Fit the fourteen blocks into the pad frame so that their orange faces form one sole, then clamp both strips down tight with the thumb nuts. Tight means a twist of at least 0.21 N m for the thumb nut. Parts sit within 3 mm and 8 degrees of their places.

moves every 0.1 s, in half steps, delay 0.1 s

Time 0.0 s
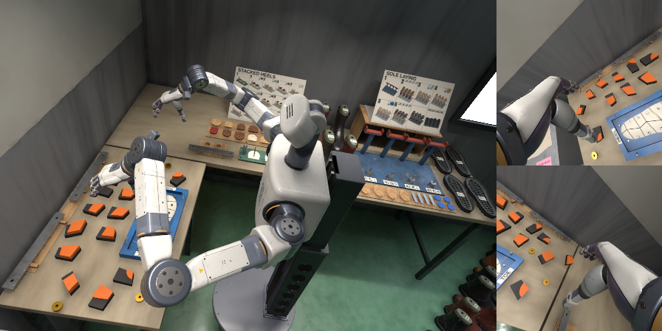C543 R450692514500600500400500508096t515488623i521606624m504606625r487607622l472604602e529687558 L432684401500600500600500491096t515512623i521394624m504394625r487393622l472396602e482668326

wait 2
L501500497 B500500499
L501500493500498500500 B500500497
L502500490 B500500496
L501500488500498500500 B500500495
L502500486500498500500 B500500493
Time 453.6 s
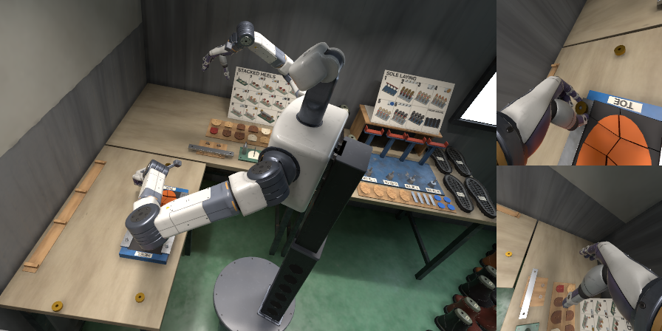C543 R491659560500600500410500543096t515488623i521606624m504606625r487607622l472604602e581652573 L435753468500600501567500426014t515474624i515434625m507457573r490460565l479461559e463680370

Li501506499m500500497r500500497l501500497
Lm500500497r500500497
Lm500500497r500500497l500500498
Lm500500497r500499498l500499498
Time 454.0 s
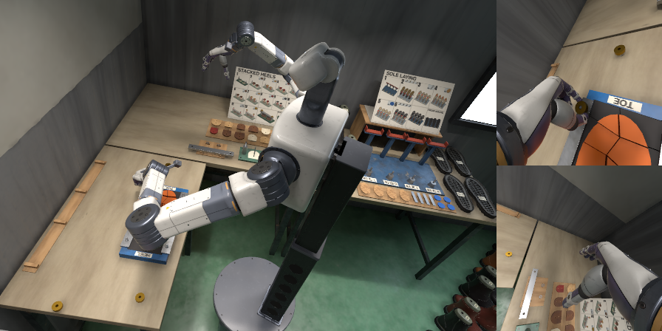C543 R491658560500600500410500543096t515488623i521606624m504606625r487607622l472604602e581652573 L435753468500600501567500426014t515474624i515434626m507457569r490460561l479461555e463680370

Lm500500497r500499498
Li501507498m500499498l500499499
Lm500499498r500499498l500499499
Lt501492498l500499499
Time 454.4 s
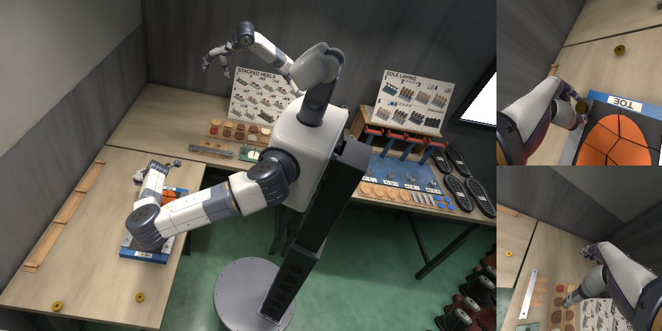C543 R491658560500600500410500543096t515488623i521606624m504606625r487607622l472604602e581652573 L435753468500600501567500426014t515474624i516434625m507456564r490458558l478459552e463680370

hold
Lt501491498m500500499r500499499l500500499
hold
Li500508498r500499499
hold
Lm500499499
Lr500499499l500499499
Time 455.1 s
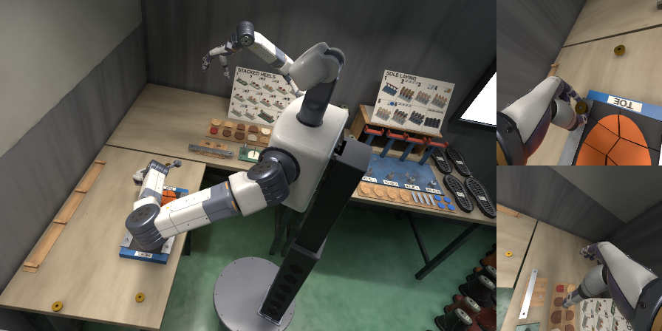C543 R491658560500600500410500543096t515488623i521606624m504606625r487607622l472604602e581652573 L435753468500600501567500426014t515474624i515434625m507455563r490457557l478459551e463680370

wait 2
Lt500492498m500500501r500500501l500500501
Lt500502500i500498500m500500502r500501502l500501502
Lt500505500i500495500m500500503r500501502
Lr500501502l501501502
Lm500500502r500500502
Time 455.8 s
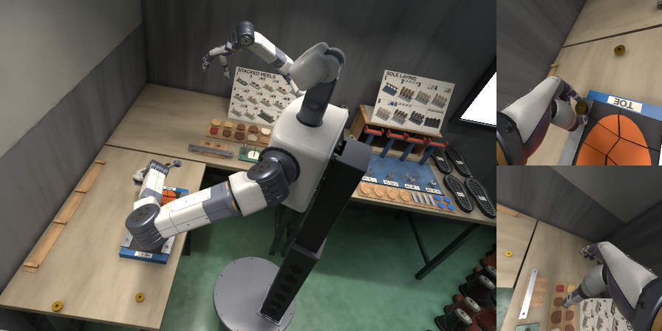C543 R491658560500600500410500543096t515488623i521606624m504606625r487607622l472604602e581652573 L435753468500600501567500426019t515477624i515431625m507455565r490458558l478459553e463680370

Lm500500502r500500502l501500502
hold
Lt500497500i500503500m500500502r500500501l500500501
Lt501491499i501509499r500500501
Lt501487498i501513498l500500501
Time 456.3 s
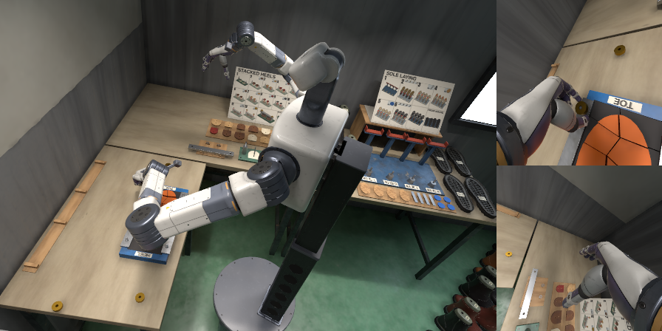C543 R491658560500600500410500543096t515488623i521606624m504606625r487607622l472604602e581652573 L435753468500600501567500426017t515475624i515433625m507455568r490458561l478459555e463680370

Lt498488498i501512498r500500501
Li502510498
Lt497489498i503510497m500500501
Lt497489498i505511497
Lt496488498i505511497
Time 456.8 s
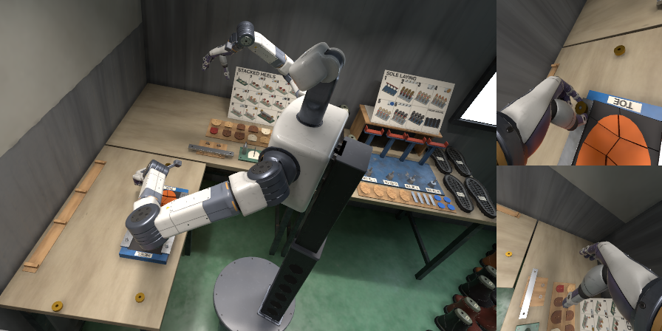C543 R491658560500600500410500543096t515488623i521606624m504606625r487607622l472604602e581652573 L435753468500600501567500426014t513473624i516435625m507455569r490458562l478459556e463680370

Lt496487498i505512497
Lt496486498i504513497
Lt497485498i502513497
Lt499485498i500513497r500500501
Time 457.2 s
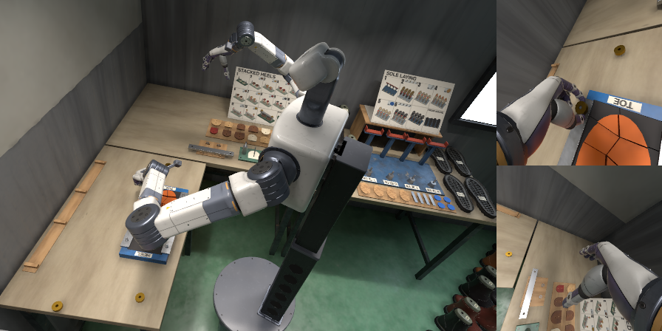C543 R491658560500600500410500543096t515488623i521606624m504606625r487607622l472604602e581652573 L435753468500600501567500426009t504471624i526438625m507455570r490458562l478459556e463680370

Lt496496500i503502500
Lt496499500i504499500
Lt495501500i504497500
Lt498503500i501496500
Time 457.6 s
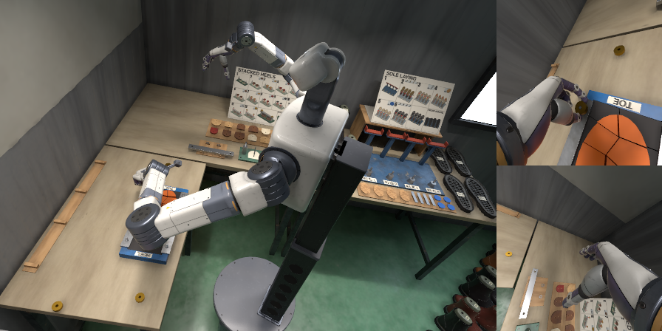C543 R491658560500600500410500543096t515488623i521606624m504606625r487607622l472604602e581652573 L435753468500600501567500426006t498469625i531440625m507455570r490458563l478459556e463680370

Lt506506500i495493500
Lt513508500i488492500
Lt516507500i485494500
Lt511503499i489499499
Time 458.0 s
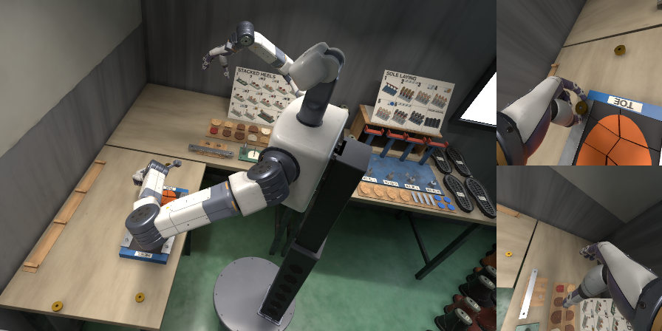C543 R491658560500600500410500543096t515488623i521606624m504606625r487607622l472604602e581652573 L435753468500600501567500426017t506475625i523431626m507455570r490458563l478459556e463680370

Lt506496499i495505499
Lt502490498i499511498
Lt502488498i501512498
Lt499489498i502511498
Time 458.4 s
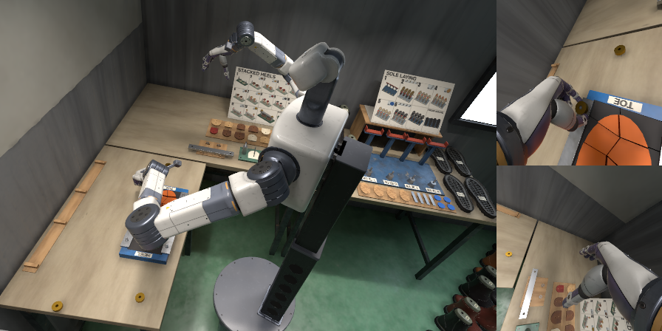C543 R491658560500600500410500543096t515488623i521606624m504606625r487607622l472604602e581652573 L435753468500600501567500426015t514474624i515434625m507455570r490458563l478459556e463680370

Lt498489498i503511498
Lt497489498i504511498
Lt496488498i505512497
Lt496487498i505512497
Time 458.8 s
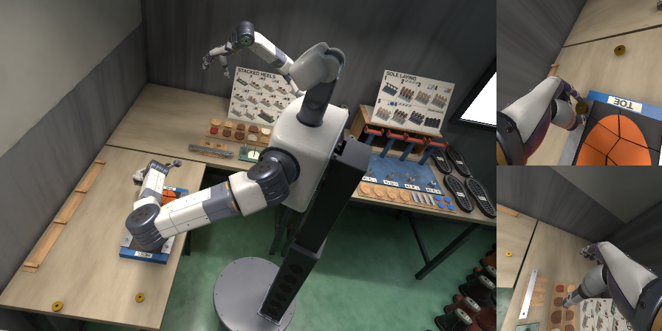C543 R491658560500600500410500543096t515488623i521606624m504606625r487607622l472604602e581652573 L435753468500600501567500426014t510473624i519435626m507455570r490458563l478459556e463680370

Lt497486498i504513497
Lt498486498i503513497
Lt499486499i501513497
Lt501487499
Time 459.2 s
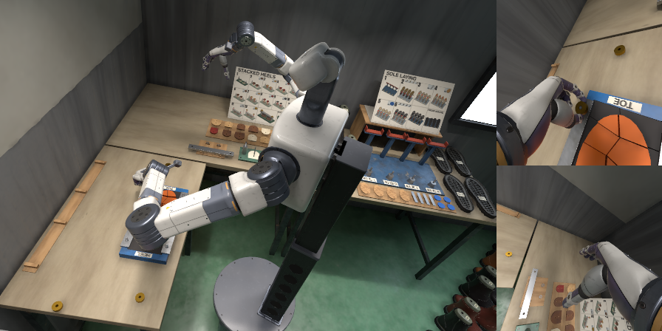C543 R491658560500600500410500543096t515488623i521606624m504606625r487607622l472604602e581652573 L435753468500600501567500426006t501468624i528440625m507455570r490458563l478459556e463680370

Lt497499500i503500500
Lt496502500i505497500
Lt497503500i504496500
Lt502506500i498494500
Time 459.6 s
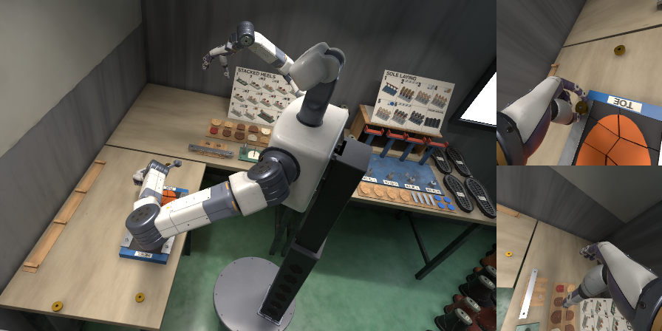C543 R491658560500600500410500543096t515488623i521606624m504606625r487607622l472604602e581652573 L435753468500600501567500426007t497469624i533438625m507455570r490458563l478459556e463680370

Lt510508500i490492500
Lt515508500i485493500
Lt514505500i487497500
Lt508499499i492502499
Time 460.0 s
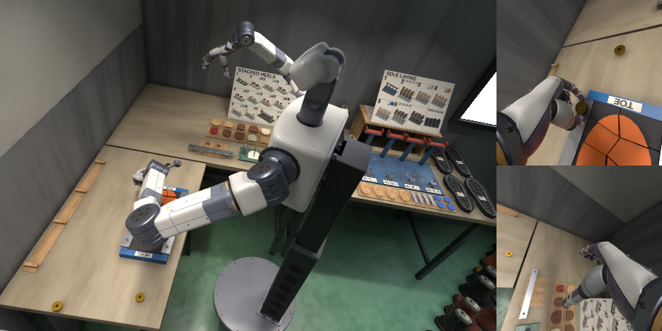C543 R491658560500600500410500543096t515488623i521606624m504606625r487607622l472604602e581652573 L435753468500600501567500426019t509477625i520430625m507455570r490458563l478459556e463680370

Lt504492499i498509499
Lt502488498i501512498
Lt499489498i502511498
Lt498490498
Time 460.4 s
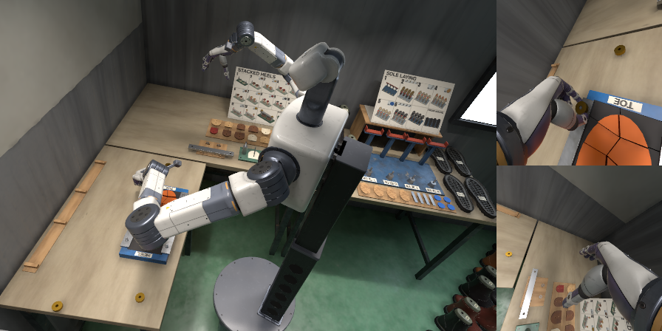C543 R491658560500600500410500543096t515488623i521606624m504606625r487607622l472604602e581652573 L435753468500600501567500426013t515473624i516435625m507455570r490458563l478459556e463680370

Lt497490498i503510498
Lt496489498i504510497
Lt496488498i505511497
Lt496487498i505512497
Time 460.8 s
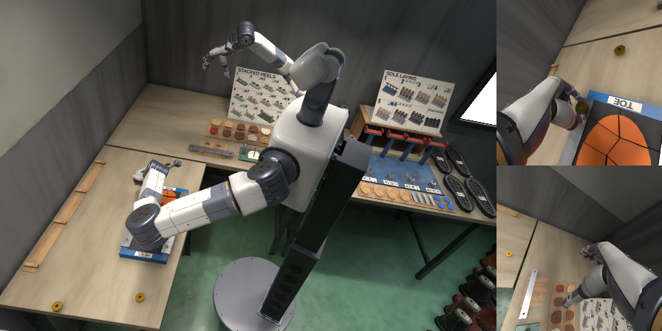C543 R491658560500600500410500543096t515488623i521606624m504606625r487607622l472604602e581652573 L435753468500600501567500426012t509472624i520436625m507455570r490458563l478459556e463680370

Lt497486498i504512497
Lt498486498i502512497
Li500512497
Lt496498500i503501500
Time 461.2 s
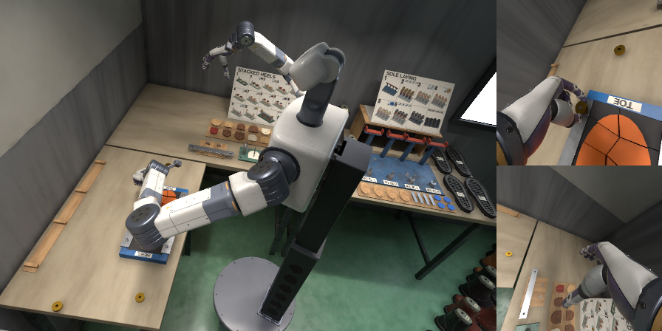C543 R491658560500600500410500543096t515488623i521606624m504606625r487607622l472604602e581652573 L435753468500600501567500426005t501468624i528441625m507455570r490458563l478459556e463680370

Lt495501500i504498500
Lt495502500i504497500
Lt500504500i501495500
Lt507507500i493493500
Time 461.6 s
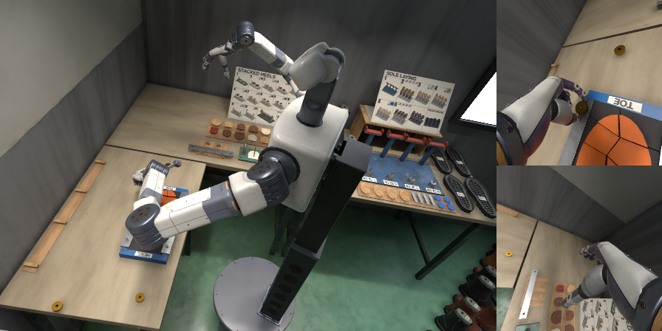C543 R491658560500600500410500543096t515488623i521606624m504606625r487607622l472604602e581652573 L435753468500600501567500426007t496469624i532438625m507455570r490458563l478459556e463680370

Lt514509500i487492500
Lt515507500i485494500
Lt511501500i491500500
Lt505494499i496506499
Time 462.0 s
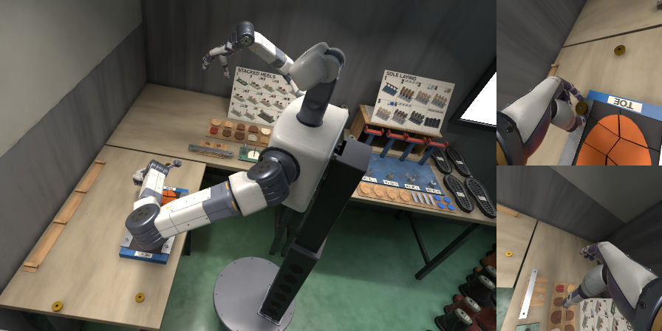C543 R491658560500600500410500543096t515488623i521606624m504606625r487607622l472604602e581652573 L435753468500600501567500426020t513477624i516430625m507455570r490458563l478459556e463680370

Lt502488498i500512498
Lt501488498i500512498
Lt498490498i501510498
Lt497490498i503510498
Lt497489498i505510497
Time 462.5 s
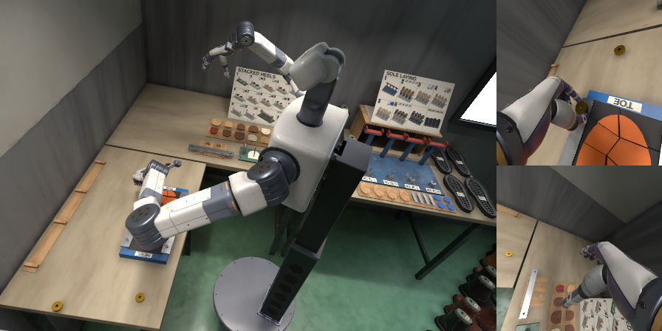C543 R491658560500600500410500543096t515488623i521606624m504606625r487607622l472604602e581652573 L435753468500600501567500426013t513473624i515435625m507455570r490458563l478459556e463680370

Lt496489498i505511497
Lt496487498i505511497
Lt496486498i504512497
Lt498486498i503512497
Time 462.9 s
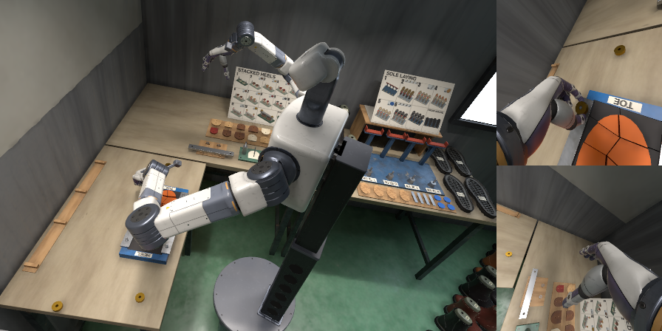C543 R491658560500600500410500543096t515488623i521606624m504606625r487607622l472604602e581652573 L435753468500600501567500426010t507471624i523437625m507455570r490458563l478459556e463680370

Lt500486498i501512497
Lt501487499
Lt495499500i503500500
Lt495502500i505497500
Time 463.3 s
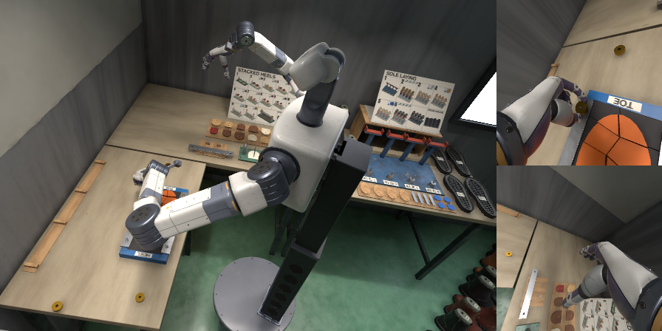C543 R491658560500600500410500543096t515488623i521606624m504606625r487607622l472604602e581652573 L435753468500600501567500426004t500467624i529441625m507455570r490458563l478459556e463680370

Lt498504500i503496501
Lt504507500i497493500
Lt511509500i489492500
Lt515508500i485493500
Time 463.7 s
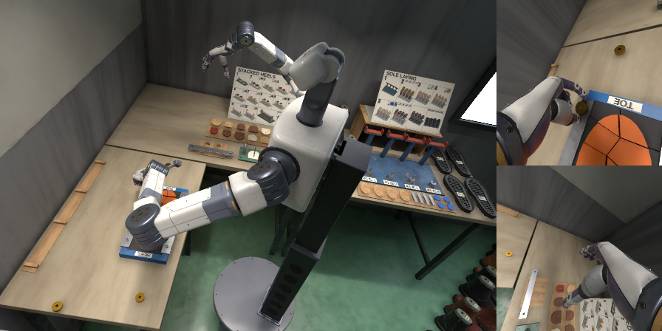C543 R491658560500600500410500543096t515488623i521606624m504606625r487607622l472604602e581652573 L435753468500600501567500426010t498471624i531436625m507455570r490458563l478459556e463680370

Lt513503500i488497500
Lt507497499i493504499
Lt503490498i498510498
Lt502487498i501512498
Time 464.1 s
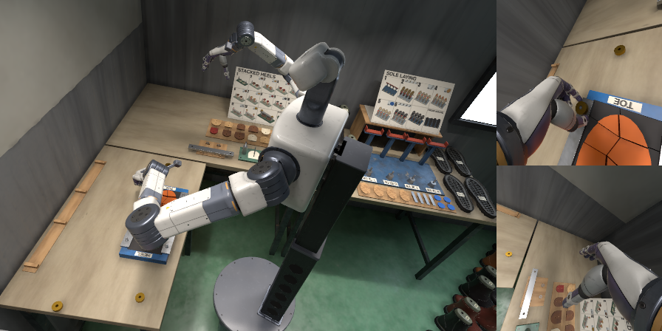C543 R491658560500600500410500543096t515488623i521606624m504606625r487607622l472604602e581652573 L435753468500600501567500426016t514475624i515433625m507455570r490458563l478459556e463680370

Lt499489498i502511498
Lt498490498
Lt497490498i504510498
L500502500t496489498i505511497
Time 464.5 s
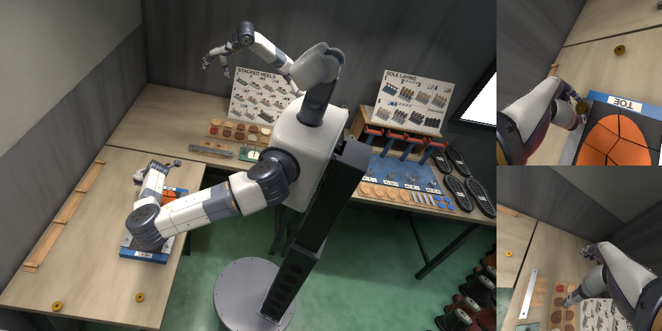C543 R491658560500600500410500543096t515488623i521606624m504606625r487607622l472604602e581652573 L435753468500600501567500426013t513473624i517435625m507455570r490458563l478459556e463680370

Lt495488498i505511497
Lt496486498i504512497
Lt497486498i503512497
Lt499485498i502513497
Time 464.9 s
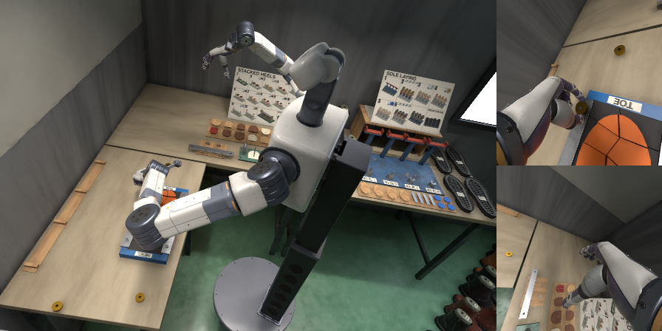C543 R491658560500600500410500543096t515488623i521606624m504606625r487607622l472604602e581652573 L435753468500600501567500426009t504470624i525438625m507455570r490458563l478459556e463680370

hold
Lt497498500i503501500
Lt495501500i504498500
Lt496502500i504497500
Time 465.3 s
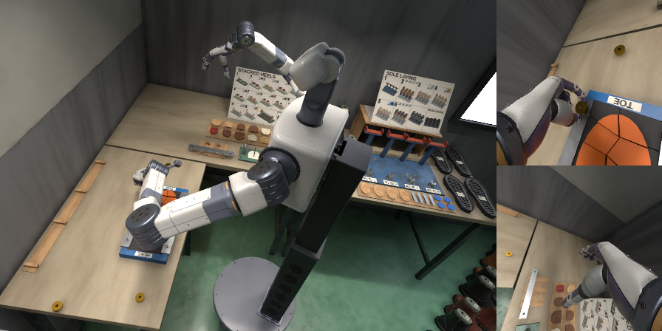C543 R491658560500600500410500543096t515488623i521606624m504606625r487607622l472604602e581652573 L435753468500600501567500426006t499468624i530440625m507455570r490458563l478459556e463680370

Lt501505500i499495500
Lt509508500i492492500
Lt515508500i486492500
Lt514506500i486495500
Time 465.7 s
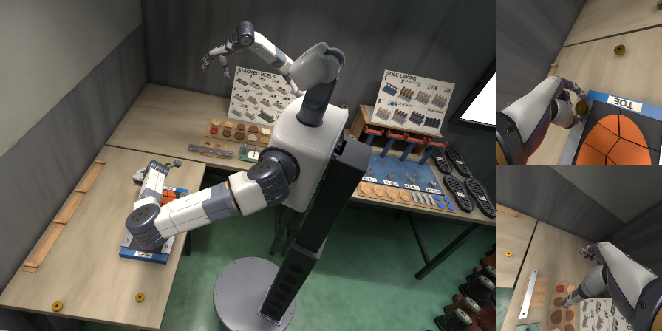C543 R491658560500600500410500543096t515488623i521606624m504606625r487607622l472604602e581652573 L435753468500600501567500426015t503474624i526433625m507455570r490458563l478459556e463680370

Lt509500500i491501500
Lt504493499i497508499
Lt502487498i500512498
Lt499488498i502512498
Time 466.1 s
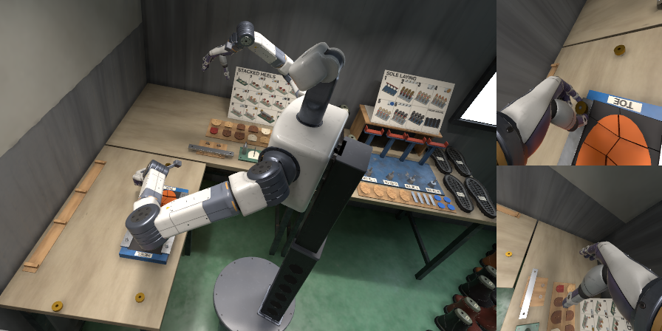C543 R491658560500600500410500543096t515488623i521606624m504606625r487607622l472604602e581652573 L435753468500600501567500426014t514473624i515434625m507455570r490458563l478459556e463680370

hold
Lt498490498i503511498
Lt497489498i504511497
Lt496488498i505511497
Lt495487498i505512497
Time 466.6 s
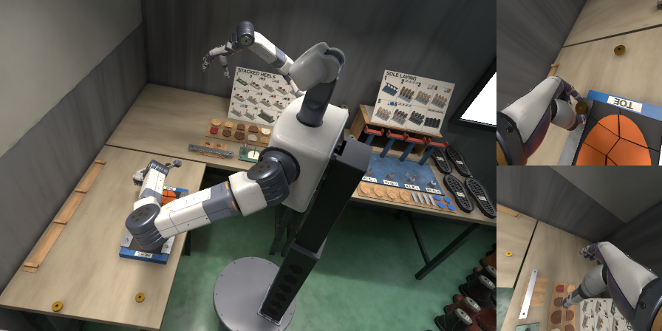C543 R491658560500600500410500543096t515488623i521606624m504606625r487607622l472604602e581652573 L435753468500600501567500426013t510473625i520435626m507455570r490458563l478459556e463680370

Lt496486498i504512497
Lt498485498i503513497
Lt500485498i501513497
Lt496496500i503503500
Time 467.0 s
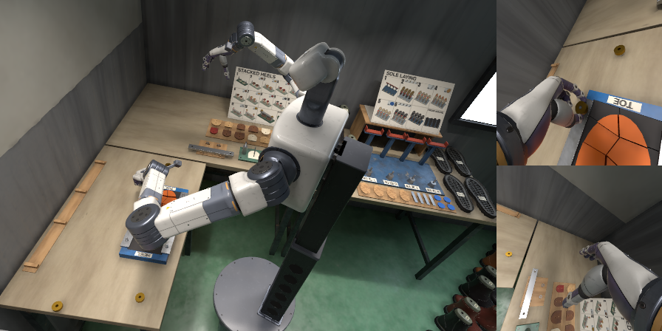C543 R491658560500600500410500543096t515488623i521606624m504606625r487607622l472604602e581652573 L435753468500600501567500426007t502469624i528439625m507455570r490458563l478459556e463680370

Lt495500500i503499500
Lt496501500i504497500
Lt499503500i501496500
Lt506507500i495493500
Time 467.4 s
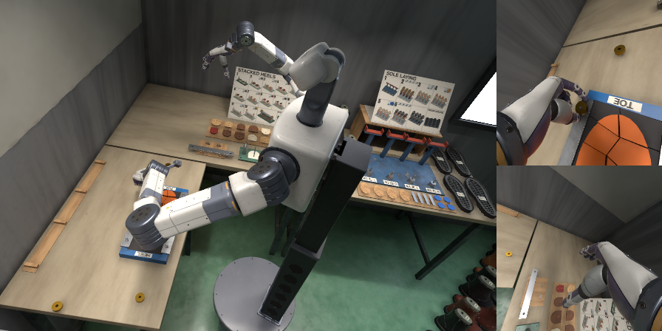C543 R491658560500600500410500543096t515488623i521606624m504606625r487607622l472604602e581652573 L435753468500600501567500426008t497469624i532438626m507455570r490458563l478459556e463680370

Lt513508500i488492500
Lt515507500i485494500
Lt511503499i489499499
Lt506496499i495505499
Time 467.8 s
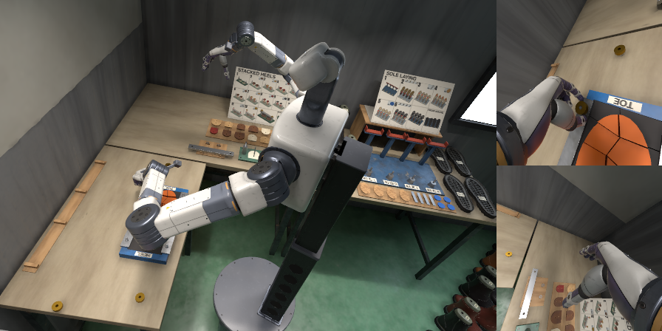C543 R491658560500600500410500543096t515488623i521606624m504606625r487607622l472604602e581652573 L435753468500600501567500426020t513477624i517430625m507455570r490458563l478459556e463680370

Lt502490498i499510498
Lt502488498i501512498
Lt499489498
Lt498489498i503511498
Lt497489498i504511497
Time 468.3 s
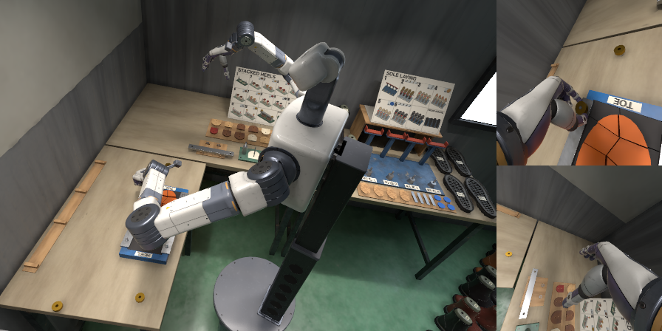C543 R491658560500600500410500543096t515488623i521606624m504606625r487607622l472604602e581652573 L435753468500600501567500426014t513474624i516434625m507455570r490458563l478459556e463680370

Lt496488498i505512497
Lt496487498i505512497
Lt496486498i504513497
Lt497485498i503513497
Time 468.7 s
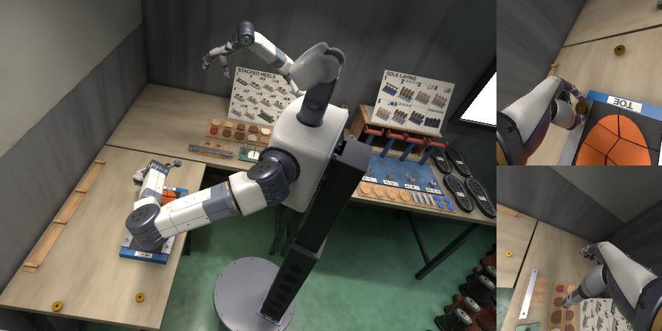C543 R491658560500600500410500543096t515488623i521606624m504606625r487607622l472604602e581652573 L435753468500600501567500426011t506472624i524436625m507455570r490458563l478459556e463680370

Lt499485498i501513497
Li499512497
Lt497499500i503501500
Lt495502500i504498500
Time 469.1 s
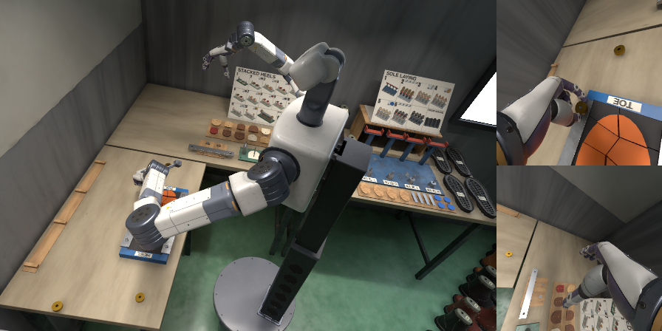C543 R491658560500600500410500543096t515488623i521606624m504606625r487607622l472604602e581652573 L435753468500600501567500426005t500467624i530441625m507455570r490458563l478459556e463680370

Lt496503500i503497500
Lt502505500i498494500
Lt510508500i491492500
Lt516508500i486492500
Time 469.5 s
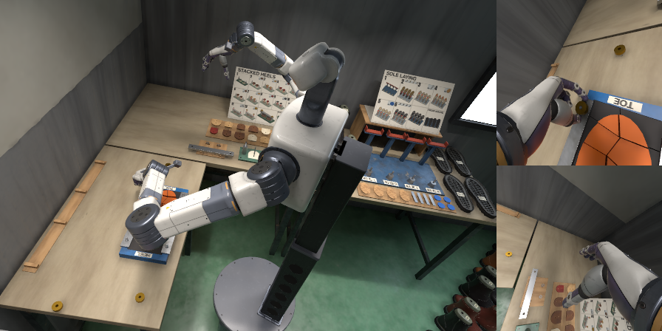C543 R491658560500600500410500543096t515488623i521606624m504606625r487607622l472604602e581652573 L435753468500600501567500426011t499472624i530436625m507455570r490458563l478459556e463680370

Lt514504500i487496500
Lt508498499i492502499
Lt503492499i497509499
Lt501488498i500512498
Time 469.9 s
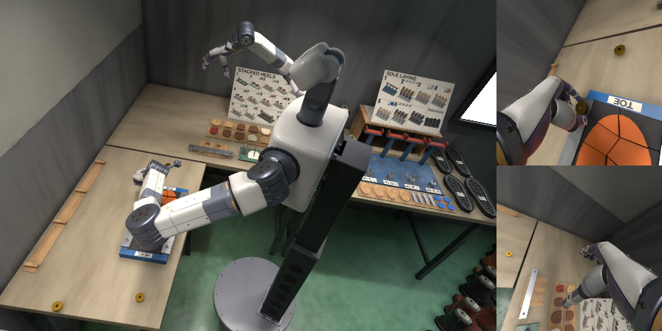C543 R491658560500600500410500543096t515488623i521606624m504606625r487607622l472604602e581652573 L435753468500600501567500426017t514475624i515432625m507455570r490458563l478459556e463680370

Lt499489498i502511498
Lt498490498
Lt497490498i504510497
Lt496489498i504511497
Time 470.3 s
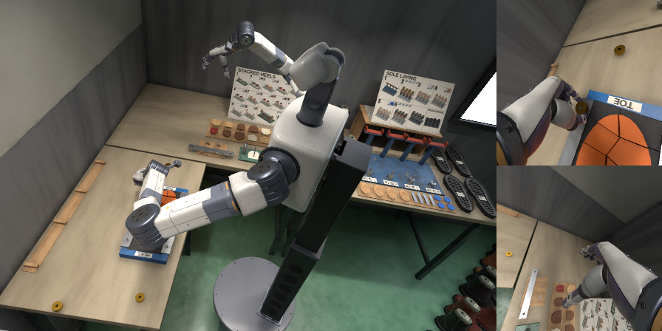C543 R491658560500600500410500543096t515488623i521606624m504606625r487607622l472604602e581652573 L435753468500600501567500426013t512473624i517435625m507455570r490458563l478459556e463680370

Lt496488498i505511497
Lt496487498i504512497
Lt497486498i504512497
Li502513498
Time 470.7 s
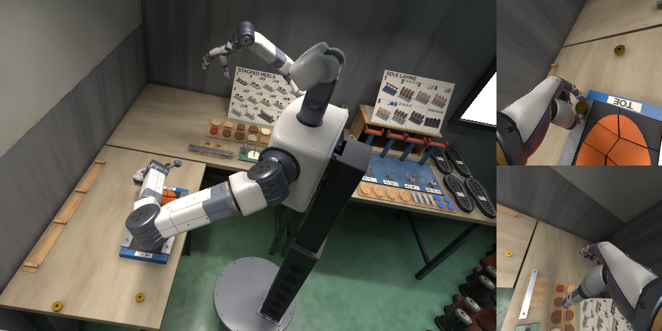C543 R491658560500600500410500543096t515488623i521606624m504606625r487607622l472604602e581652573 L435753468500600501567500426008t504470624i525438625m507455570r490458563l478459556e463680370

Lt501487499
Lt496498500i503502500
Lt495501500i504499499
Lt495502500i505497500
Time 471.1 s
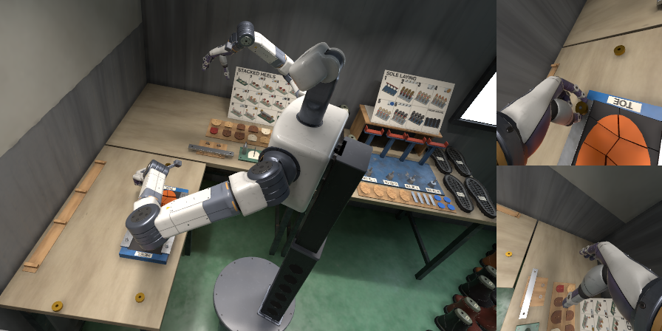C543 R491658560500600500410500543096t515488623i521606624m504606625r487607622l472604602e581652573 L435753468500600501567500426005t498468624i530440625m507455570r490458563l478459556e463680370

Lt500504500i501495500
Lt507507500i494492500
Lt514508500i487492500
Lt515507500i485494500
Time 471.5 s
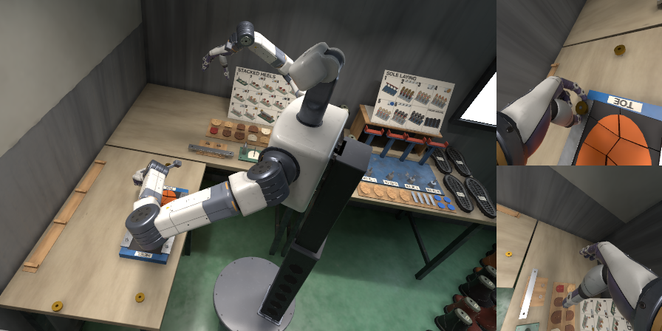C543 R491658560500600500410500543096t515488623i521606624m504606625r487607622l472604602e581652573 L435753468500600501567500426016t504475624i525432625m507455570r490458563l478459556e463680370

Lt511501500i490500500
Lt505494499i496507499
Lt502488498i500512498
Lt501488498i501512498
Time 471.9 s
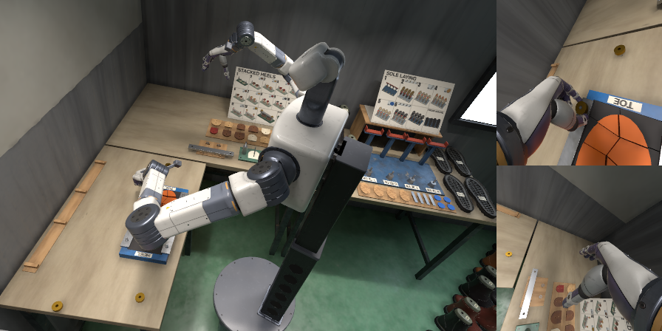C543 R491658560500600500410500543096t515488623i521606624m504606625r487607622l472604602e581652573 L435753468500600501567500426014t515473624i515434625m507455570r490458563l478459556e463680370

Lt498490498i502510498
Lt497490498i503510497
Lt496490498i504510497
Lt496489498i505511497
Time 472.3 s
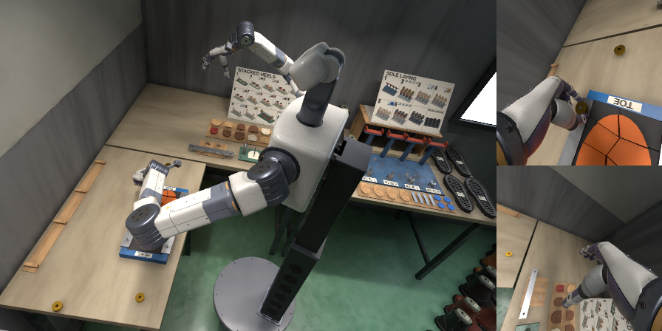C543 R491658560500600500410500543096t515488623i521606624m504606625r487607622l472604602e581652573 L435753468500600501567500426013t512473624i518435625m507455570r490458563l478459556e463680370

Lt496487498i505511497
Lt497487498i504512497
Lt498486498i502512497
Li500512497
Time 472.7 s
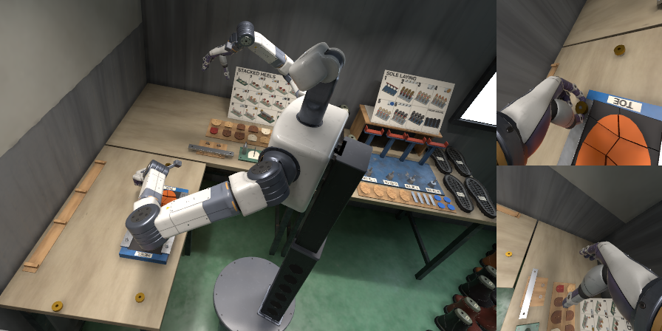C543 R491658560500600500410500543096t515488623i521606624m504606625r487607622l472604602e581652573 L435753468500600501567500426008t504469624i526439625m507455570r490458563l478459556e463680370

Lt501487499i499512497
Lt496499500i504500500
Lt494502500i505497500
Lt497503500i503495500
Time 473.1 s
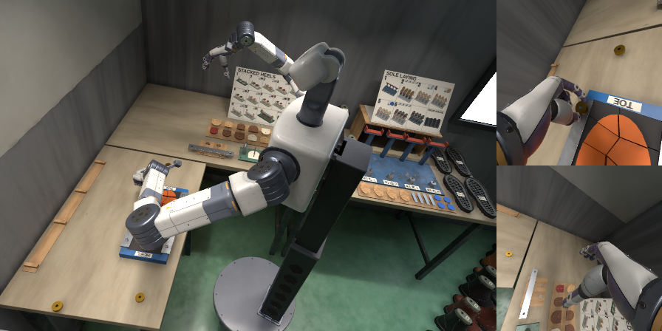C543 R491658560500600500410500543096t515488623i521606624m504606625r487607622l472604602e581652573 L435753468500600501567500426006t498468624i531440625m507455570r490458563l478459556e463680370

Lt504506500i497493500
Lt511508500i489492500
Lt516508500i485493500
Lt513504500i488498500
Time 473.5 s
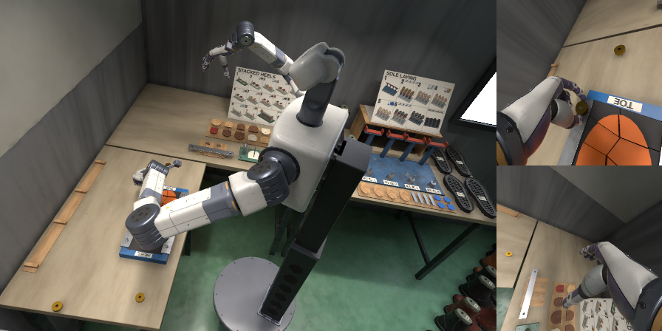C543 R491658560500600500410500543096t515488623i521606624m504606625r487607622l472604602e581652573 L435753468500600501567500426018t508476625i522430625m507455570r490458563l478459556e463680370

Lt507497499i494504499
Lt503490498i499510498
Lt501488498i500512498
Lt498490498i501510498
